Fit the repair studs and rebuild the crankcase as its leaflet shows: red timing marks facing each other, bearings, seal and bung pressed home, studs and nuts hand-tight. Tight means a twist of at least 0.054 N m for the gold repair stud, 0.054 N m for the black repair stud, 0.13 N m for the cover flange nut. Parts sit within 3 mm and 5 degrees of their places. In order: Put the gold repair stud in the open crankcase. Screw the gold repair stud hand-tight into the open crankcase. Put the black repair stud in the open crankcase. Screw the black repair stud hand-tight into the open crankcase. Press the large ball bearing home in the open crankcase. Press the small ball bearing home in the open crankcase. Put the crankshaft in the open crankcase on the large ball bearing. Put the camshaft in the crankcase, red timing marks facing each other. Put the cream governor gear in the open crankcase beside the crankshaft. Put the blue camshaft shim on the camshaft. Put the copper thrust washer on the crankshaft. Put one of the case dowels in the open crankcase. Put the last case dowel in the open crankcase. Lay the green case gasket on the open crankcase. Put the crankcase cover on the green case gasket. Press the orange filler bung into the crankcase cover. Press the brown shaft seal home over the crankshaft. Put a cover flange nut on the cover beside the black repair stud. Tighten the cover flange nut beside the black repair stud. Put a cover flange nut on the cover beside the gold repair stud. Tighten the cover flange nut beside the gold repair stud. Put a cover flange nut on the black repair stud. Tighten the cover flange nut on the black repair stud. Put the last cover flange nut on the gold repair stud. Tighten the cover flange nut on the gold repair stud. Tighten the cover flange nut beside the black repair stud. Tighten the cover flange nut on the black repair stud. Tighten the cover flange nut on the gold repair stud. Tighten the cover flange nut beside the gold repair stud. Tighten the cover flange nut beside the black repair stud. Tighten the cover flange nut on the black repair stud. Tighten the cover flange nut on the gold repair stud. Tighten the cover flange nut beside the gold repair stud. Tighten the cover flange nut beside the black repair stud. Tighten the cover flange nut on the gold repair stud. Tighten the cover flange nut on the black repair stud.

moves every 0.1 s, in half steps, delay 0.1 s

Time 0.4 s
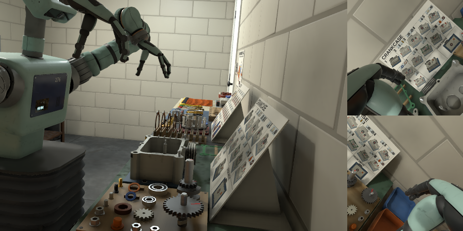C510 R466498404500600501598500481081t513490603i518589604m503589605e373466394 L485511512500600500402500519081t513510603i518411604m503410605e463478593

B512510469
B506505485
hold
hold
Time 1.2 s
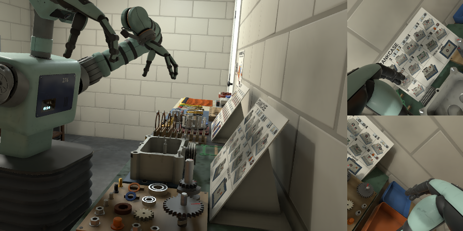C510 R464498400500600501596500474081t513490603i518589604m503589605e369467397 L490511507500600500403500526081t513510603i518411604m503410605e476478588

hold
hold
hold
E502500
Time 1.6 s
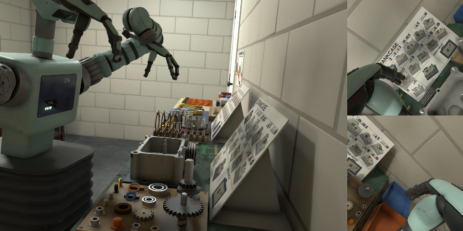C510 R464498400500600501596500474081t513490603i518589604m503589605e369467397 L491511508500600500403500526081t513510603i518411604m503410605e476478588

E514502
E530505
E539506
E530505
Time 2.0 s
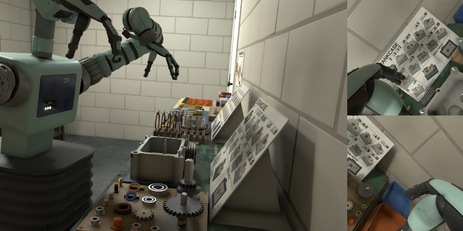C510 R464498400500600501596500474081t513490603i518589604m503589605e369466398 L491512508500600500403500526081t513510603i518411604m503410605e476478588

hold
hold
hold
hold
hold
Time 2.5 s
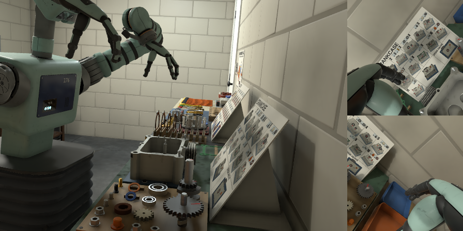C510 R464498400500600501596500474081t513490603i518589604m503589605e369466397 L491511508500600500403500526081t513510603i518411604m503410605e476478588

hold
R498498502 L498500502
R500510502e506512498 L500510502e492494503
R500526500e510532495 L502526500e484496503
R500534500500500502500e510546493 L500534500500500502500e488508503
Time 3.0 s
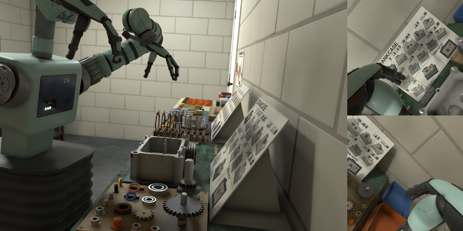C510 R465499401500600501596500474081t513490603i518589604m503589605e369467397 L491513508500600500403500526081t513510603i518411604m503410605e475477588

R498528500e506542494 L498526502e490512503
R496510502500500498500e498524498 L496510502500500498500e488500503
R492496505 L492496505e490492503
Le496494500
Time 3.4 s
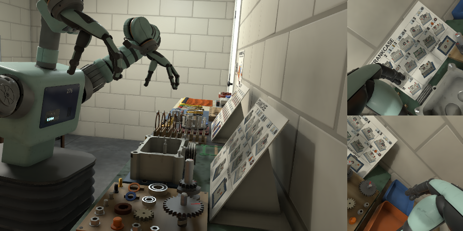C510 R465506400500600501596501474081t513490603i518589604m503589605e370476396 L492519507499600500403499526081t513510603i518411604m503410605e472478589

hold
hold
hold
L502500504
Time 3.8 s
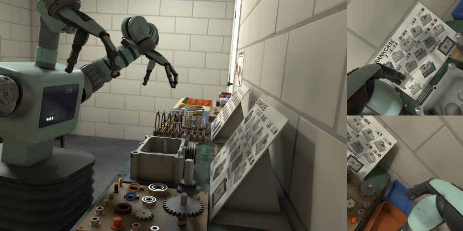C510 R464505401500600501596500474081t513490603i518589604m503589605e370476396 L490519508500600500403500526081t513510603i518411604m503410605e472477589

L505500516496500504500
L512500533493500509500
L522502557491500511500
L532508580489500511500
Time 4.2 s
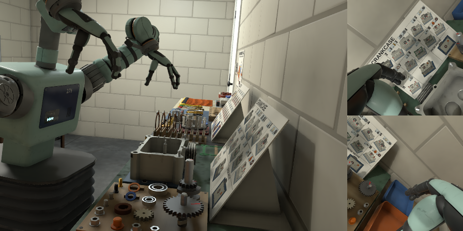C510 R464505400500600501596500474081t513490603i518589604m503589605e370476396 L493519511496600498404497526081t513510603i518411604m503410605e471480594

L537512602487498511500e462562593
L536514622487496509500e442566596
L527516636490494505500e416558596
L516516647494490500500e394546585
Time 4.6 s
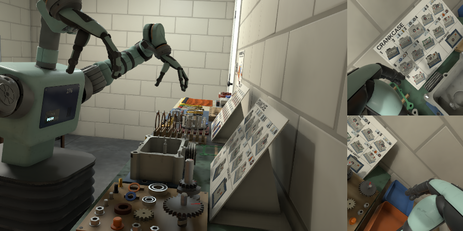C510 R465505400500600501596500474081t513490603i518589604m503589605e370476396 L501522532488599488404492526081t513510603i518411604m503410605e462493614

L502514650500488496500e378530568
L490510645507488491500e375514547
L479502632513490491500e378498526
L472496612517490491500e390488507
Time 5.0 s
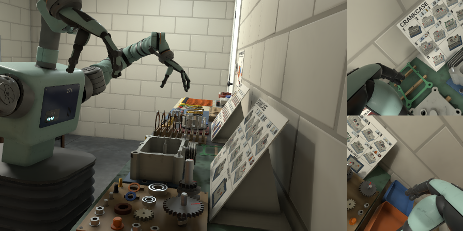C510 R464505401500600501596500474081t513490603i518589604m503589605e370476396 L502526565492599485402495518081t513510603i518411604m503410605e435500630

L472490590519490491500e410482496
L476490566518494495500e433482491
L483492541512496497500e459486491
L491494519e482492495
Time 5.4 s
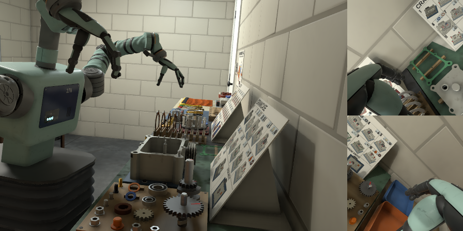C510 R464505401500600501596500474081t513490603i518589604m503589605e370476396 L497525586499600497401500512081t513510603i518411604m503410605e414497631

L496496506502500500500
hold
hold
hold
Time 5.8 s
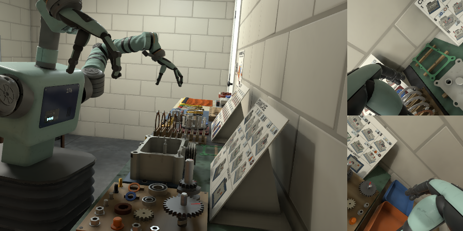C510 R464505401500600501596500474081t513490603i518589604m503589605e370476396 L496524589500600500401500511081t513510603i518411604m503410605e411496630

hold
hold
L494496498
L494494498
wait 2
L498498500
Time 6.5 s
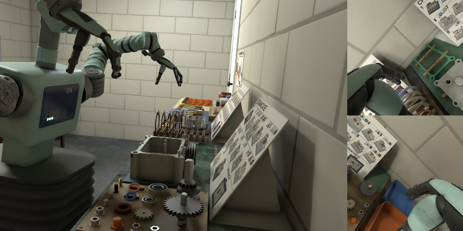C510 R464505401500600501596500474081t513490603i518589604m503589605e370476396 L496524588500600500401500511081t513510603i518411604m503410605e411495630

hold
R496498498
R491502493
R485506487504500498500
R483512483506498496500e483528479
R483520481506496496500
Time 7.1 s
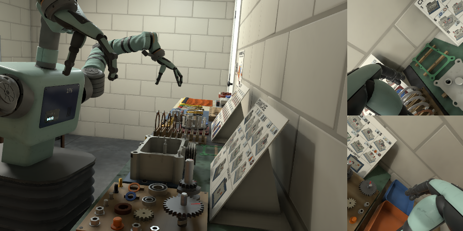C510 R463507399501600503597499474081t513490603i518589604m503589605e368478394 L496524589500600500401500511081t513510603i518411604m503410605e411495630

R485528487508494495500
R492534499510490495500e495552462
R501540514508484497500e509558457
R508544532506478500500e523554460
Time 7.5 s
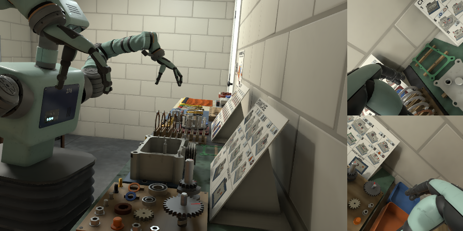C510 R461514398505599509598497480081t513490603i518589604m503589605e365487387 L496524588500600500401500511081t513510603i518411604m503410605e411496630

R515544547504472500500e534548464
R518538563500468500500e546542467
R519532573496466500500
R515526575494468500500 L498498502
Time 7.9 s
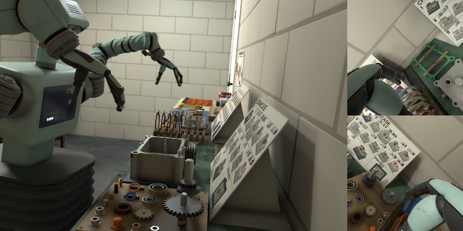C510 R465523409503599511600497502081t513490603i518589604m503589605e372498379 L496524588500600500401500511081t513510603i518411604m503410605e411496630

R511522573492470501500e553506490
R506516566490472501500e546494497
R502510554490476501500e538492499
R499508540492482501500e528494500
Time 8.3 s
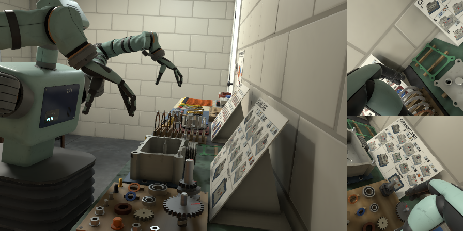C510 R468529424500600504597499525081t513490603i518589604m503589605e383500377 L496524588500600500401500511081t513510603i518411604m503410605e411496630

R498504524494488500500
R497500510
hold
hold
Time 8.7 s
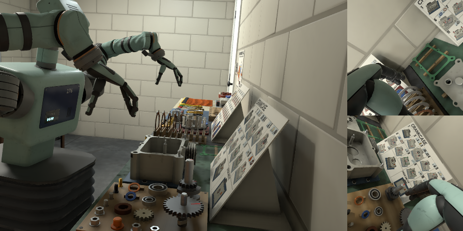C510 R468530428499600501595501532081t513490603i518589604m503589605e388499377 L496524589500600500401500511081t513510603i518411604m503410605e411496630

hold
hold
R496496500
R496494500
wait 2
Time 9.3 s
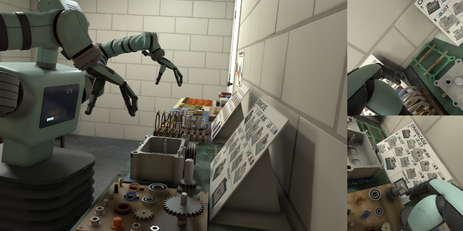C510 R467529428499600501595501532081t513490603i518589604m503589605e388499377 L496524589500600500401500511081t513510603i518411604m503410605e411496630

hold
Rm500499500
Ri498500500m500487500
Ri497500500m500460488
Ri496500500m501453471
Rm502463460
Ri498500500m502483468
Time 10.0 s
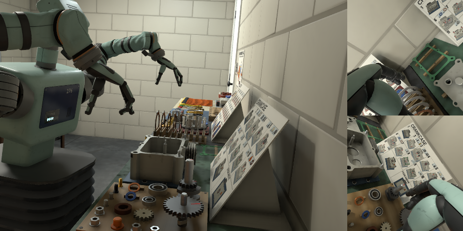C510 R467529428499600501595501532069t513490603i515589604m503553595e388499377 L496524589500600500401500511081t513510603i518411604m503410605e411496630

hold
hold
Rm500500498
R499498508500496498500t500505501i500495501m500500499
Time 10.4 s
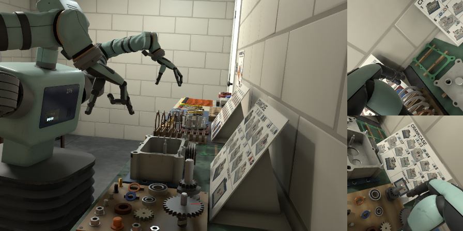C510 R467529428499600501595501532061t513490603i513589604m505537563e388499377 L496524589500600500401500511081t513510603i518411604m503410605e411496630

R500498522500492498500t500509500i499490499
R503498548500484500500t500512496i500489496
R509496578500472500500t500513489i500488489
R512506591500466500500t500512487i500489488
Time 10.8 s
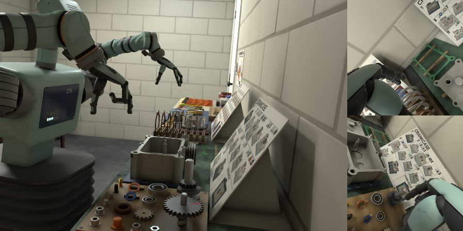C510 R468529436500600501591500541044t513500602i513577602m505537562e397499377 L496524588500600500401500511081t513510603i518411604m503410605e411496630

R512524593500466500500t500510490i500490491
R507542576500472500500t501511495i501490496
R501558548502482500500t501510498i501491499e545520507
R500568524502490498500t501511499i501495500e524520502
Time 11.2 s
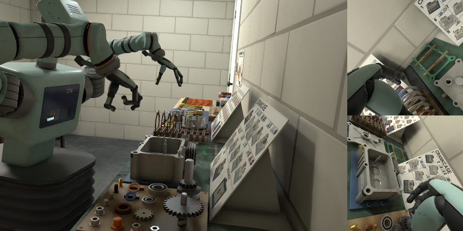C510 R471535453499600499580501559026t513512591i513565592m505537562e410500380 L496524589500600500401500511081t513510603i518411604m503410605e411496630

R498566506i501495500e514528497
R498564498t500502500i500498499e510532495
R496566498t500502498i502490496m500500498
R496566500t500497500i500497500m499500500
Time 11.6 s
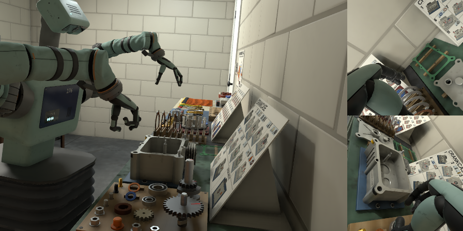C510 R472550456500600500578500563013t514522590i514558592m505537562e414506379 L496524589500600500401500511081t513510603i518411604m503410605e411496630

R498566500t500501500m500500501
R498562502t501507498i501495499m500500499
R496560502t500501501i499501501m500500501
R496550502t500500501
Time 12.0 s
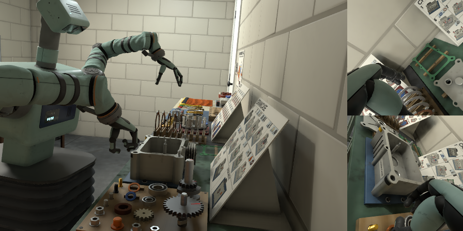C510 R472565456500600500578500563010t514523590i515554591m505537562e416513378 L496524589500600500401500511081t513510603i518411604m503410605e411495630

R496534500i499504501m500500501
R496518500
hold
hold
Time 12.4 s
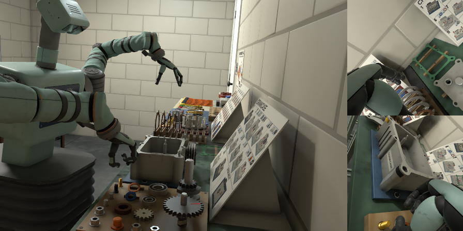C510 R471574457500600500578500563010t514523591i514556591m505537563e417519378 L496524589500600500401500511081t513510603i518411604m503410605e411495630

hold
R498508496
R498522494
R500534494
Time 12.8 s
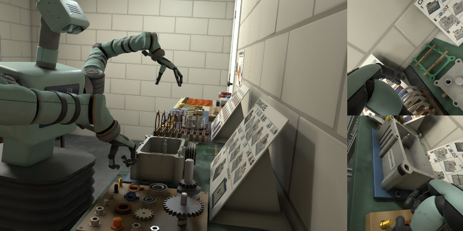C510 R471576456500600500578500563011t514523591i514556591m505537563e417519378 L496524589500600500401500511081t513510603i518411604m503410605e411495630

R500540496500502502500
R498532498
R498518498
R498508498
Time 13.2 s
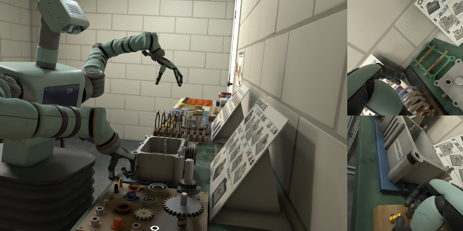C510 R471584456499600500578501562011t514523591i514556591m505537563e418525378 L496524589500600500401500511081t513510603i518411604m503410605e411495630

hold
hold
hold
Rt500505500i500496501
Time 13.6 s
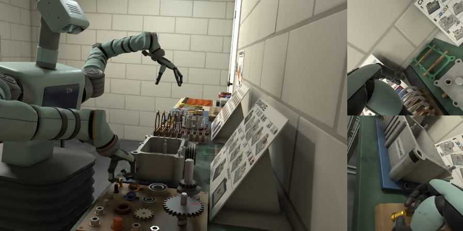C510 R471585456499600500578501562011t514523591i514556591m505537563e417526378 L496524589500600500401500511081t513510603i518411604m503410605e411495630

hold
Ri500495500
Ri501494500
Ri501494500
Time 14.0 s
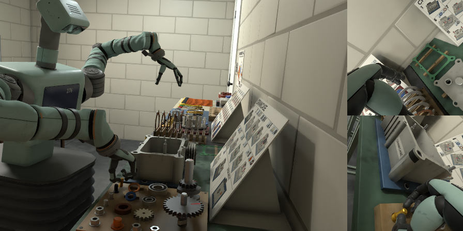C510 R471585456499600500578501562004t514527591i515552592m505536563e418526378 L496524589500600500401500511081t513510603i518411604m503410605e411495630

Ri501495500
Rt500497499
Rt501500498i500498498m500500499
Rt501503498i500497498m500500497
